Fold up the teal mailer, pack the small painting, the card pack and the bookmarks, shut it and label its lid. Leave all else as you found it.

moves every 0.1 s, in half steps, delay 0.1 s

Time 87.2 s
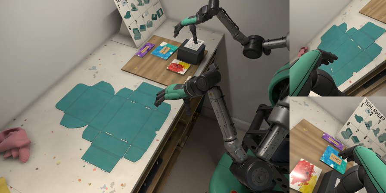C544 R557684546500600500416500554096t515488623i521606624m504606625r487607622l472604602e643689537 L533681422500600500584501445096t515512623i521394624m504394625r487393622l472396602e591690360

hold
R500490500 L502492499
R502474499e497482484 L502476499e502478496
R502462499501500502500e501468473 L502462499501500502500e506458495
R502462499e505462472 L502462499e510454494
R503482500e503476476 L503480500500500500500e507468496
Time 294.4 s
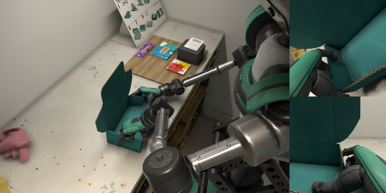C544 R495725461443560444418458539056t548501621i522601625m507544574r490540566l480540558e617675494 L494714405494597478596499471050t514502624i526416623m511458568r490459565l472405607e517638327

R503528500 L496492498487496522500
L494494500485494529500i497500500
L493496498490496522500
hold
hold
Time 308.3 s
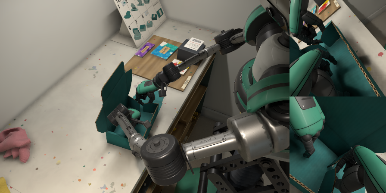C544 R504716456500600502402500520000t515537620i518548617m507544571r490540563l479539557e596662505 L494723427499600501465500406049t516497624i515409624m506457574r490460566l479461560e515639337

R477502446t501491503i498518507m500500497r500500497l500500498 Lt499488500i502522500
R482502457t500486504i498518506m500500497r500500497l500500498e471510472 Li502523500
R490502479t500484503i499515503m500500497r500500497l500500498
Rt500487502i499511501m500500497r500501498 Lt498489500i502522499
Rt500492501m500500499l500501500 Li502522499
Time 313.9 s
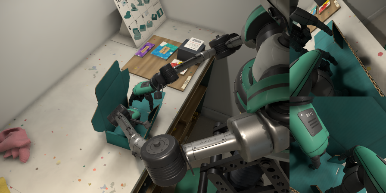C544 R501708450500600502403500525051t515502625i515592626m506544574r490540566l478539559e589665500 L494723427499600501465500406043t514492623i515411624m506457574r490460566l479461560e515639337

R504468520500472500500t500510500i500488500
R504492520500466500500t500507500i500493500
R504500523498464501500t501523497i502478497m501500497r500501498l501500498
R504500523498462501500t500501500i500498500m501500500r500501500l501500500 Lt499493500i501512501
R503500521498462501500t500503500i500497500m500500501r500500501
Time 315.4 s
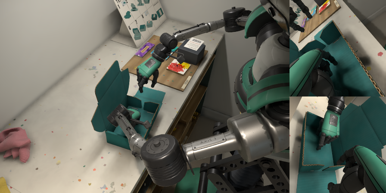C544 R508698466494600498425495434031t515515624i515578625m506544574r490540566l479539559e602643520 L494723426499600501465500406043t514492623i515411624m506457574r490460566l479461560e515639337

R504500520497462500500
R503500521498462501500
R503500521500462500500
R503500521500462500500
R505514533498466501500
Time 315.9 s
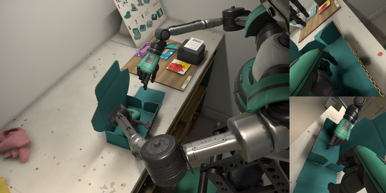C544 R510698471495600496453494412031t515515624i515578625m506544574r490540566l479539559e600643519 L494723426499600501465500406043t514492623i515411624m506457574r490460566l479461560e515639337

R512540551500476500500 Lt499495500
R516564565500484500500
R519576571
R515566558
R505534530
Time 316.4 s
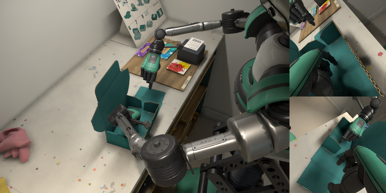C544 R515709485494600494472492404031t515515624i515578625m506544574r490540566l479539559e601645518 L494723427499600501465501406043t514492623i515411624m506457574r490460566l479461560e515639337

hold
hold
hold
Rt500499500i500501500
Rt500494501i500508501
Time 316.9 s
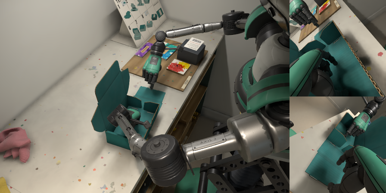C544 R516713489494600494471493404031t515515624i515578625m506544574r490540566l479539559e602646518 L494723427499600501465501406043t514492623i515411624m506457574r490460566l479461560e515639337

Rt500485501i500517501
Rt500478499i500520499
Rt500480498i500518497
Rt500487498 Lt499494501
hold
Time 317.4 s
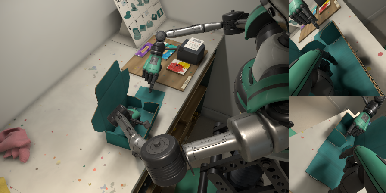C544 R516713489494600494471493404068t515491624i515603624m506544574r490540566l479539559e602646518 L494723427499600501465501406043t514492623i515411624m506457574r490460566l479461560e515639337

hold
Lt499495500
hold
Li502511500
hold
Lt499496500
hold
Li501511501
hold
Li501510501
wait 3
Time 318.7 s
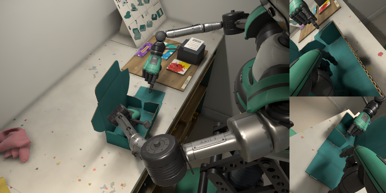C544 R516713489494600494471493404072t515488623i515605624m506544574r490540566l479539559e602646518 L494723427499600501465501406043t514492623i515411624m506457574r490460566l479461560e515639337

hold
hold
hold
Li501510501
hold
Lt499497501
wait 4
Li501509501
Lt498498500
hold
Lt498499500
hold
hold
Lt498499500
Li501508500
Lt498500499
hold
L500534487t498500500
Li501507501
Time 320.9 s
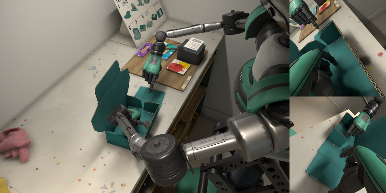C544 R516713489494600494471493404072t515488623i515605624m506544574r490540566l479539559e602646518 L494723427499600501465501406044t514493623i515412624m506457574r490460566l479461560e515639337

hold
Li502507501
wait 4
Lt498499501i501506501
hold
Lt500500501
hold
hold
hold
R494516502500502497500t500503501i500490502 Lt499501500
R491532505500504494500t500509502i500484501
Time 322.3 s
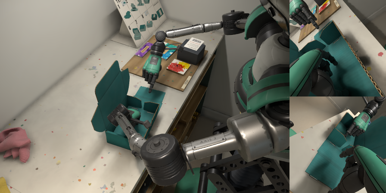C544 R516713489494600494471493404072t515488623i515605624m506544574r490540566l479539559e602646518 L494723427499600501465500406043t514492624i515411624m506457574r490460566l479461560e515639337

R490536506499504496500t500511501i500484495 Lt499502500
R491534505499504496500t500512500i500487488
R493532501t500509497i501490484 Li501505501
R495530497t500509492i500497492 Lt499502500
R496528495t501512484i501498494
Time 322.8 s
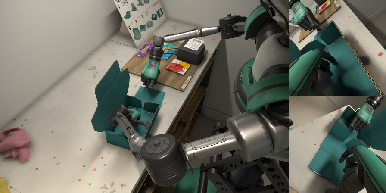C544 R515722490498600493468493405042t515505623i516579611m506544574r490540566l479539559e598651515 L494723427499600501465500406043t514493623i515412624m506457574r490460566l479461560e515639337

R496526498t501511493i500497500
R494524500t500512501i502488495m500500497r500501498l500500498e495502497
R496520498t499498500i500500499m501500500r501500500l500499500
R496518493t499501495i500501499m500500501r500500501 Li501504501
R493518485499500498500t499497492i499506501r500500501l500500501
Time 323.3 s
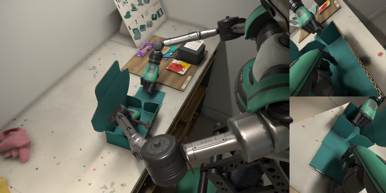C544 R515726489497600494468494406028t516517612i516574607m507544573r490540565l479539559e597651514 L494723427499600501465500406043t514492623i515411624m506457574r490460566l479461560e515639337

R491514484t500499494
R493506485
R495494488 Lt499503500
R495486491
R494476490 Li501503501
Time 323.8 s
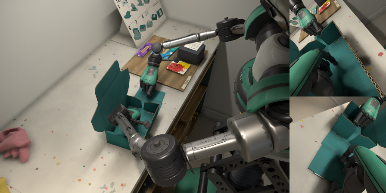C544 R514727487498600494468494406032t516515607i516578607m506544574r490540566l478539559e596652513 L494723427499600501465501406044t514493623i515412624m506457574r490460566l479461560e515639337

R493468485
R490462479
R489460472t500501497 Li501502501
R487462466t500502497
R485468461
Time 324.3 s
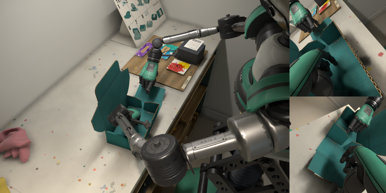C544 R513719485498600494467494406033t516513607i516578607m506544574r490540566l478539559e597649515 L494723427499600501465501406044t514493623i515412624m506457574r490460566l479461560e515640337

R485474455t500503497 Li501501501
R484480456 Lt499502501
R486498465
R490514477t500499498
R494518487
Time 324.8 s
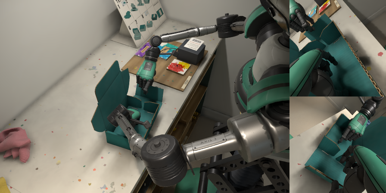C544 R510711476498600494468494406028t516518606i516578607m506544574r490540566l478539559e595649515 L494723426499600501465500406043t514492624i515411624m506457574r490460566l479461560e515639337

Rt500497499 Lt499504500
hold
Rt499497499 Lt499505500
Rt499497499
R496502501
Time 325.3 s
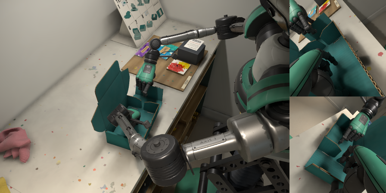C544 R509713474498600494468493406030t516517607i516578607m506544574r490540566l478539559e594650514 L494723427499600501465500406043t514492624i515411624m506457574r490460566l479461560e515639337

Rt500497499 Li500501500
Lt498506499
hold
hold
Lt499506500
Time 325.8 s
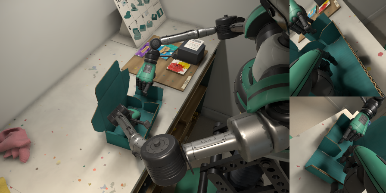C544 R509713474498600494468493406032t516514607i516578607m506544574r490540566l478539559e595650514 L494723427499600501465500406044t514493623i515411624m506457574r490460566l479461560e515639337

R496504501t500500499i501495500 Lt498506500
R497506505t500501500 Lt498507500
R497508508i500495500 Li501500501
R497510508i500495500 Lt498508500
R497510508i501495500
